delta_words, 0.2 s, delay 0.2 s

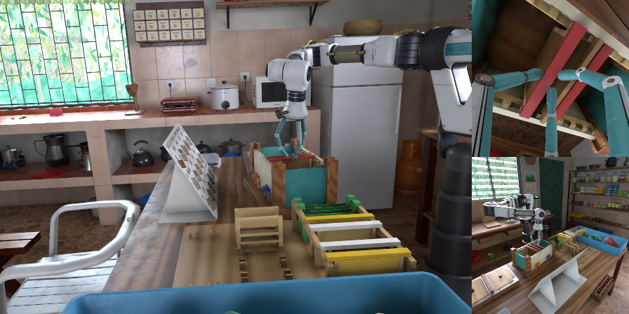R 185 326 1192, -4 99 17, -18 -17 97, 25, tips 0 -19 201, 15 11 200, -15 11 200. Base. Camera 496, -1 26 97, 100 4 0

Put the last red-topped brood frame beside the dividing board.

R left 1 up 6 away 2 tipaway 15 tipleft 3 open 8t500497499i505501499m496500500 B500500500
